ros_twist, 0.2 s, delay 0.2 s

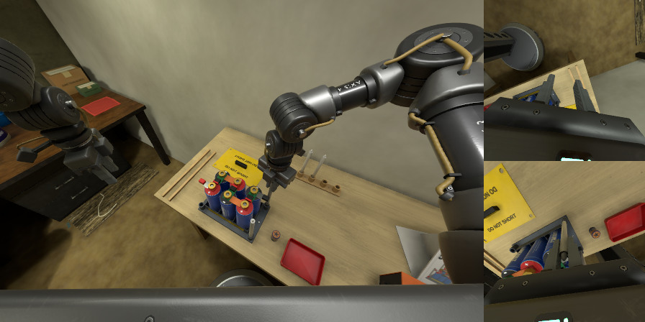R 426 -108 187, 0 0 -100, -72 -69 0, 13. L 404 371 298, 0 0 -100, 92 38 0, 37. Base. Camera 128 0 675, 65 -1 -76, -1 -100 0

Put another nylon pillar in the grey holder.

right_twist: {linear: {x: -0.001, y: 0.000, z: -0.025}, angular: {x: 0.00, y: 0.00, z: 0.00}}
right_gripper: {position: 0.000}
left_twist: {linear: {x: 0.000, y: 0.000, z: 0.000}, angular: {x: 0.00, y: 0.00, z: 0.00}}
left_gripper: {position: 0.037}
cmd_vel: {linear: {x: 0.000, y: 0.000}, angular: {z: 0.00}}
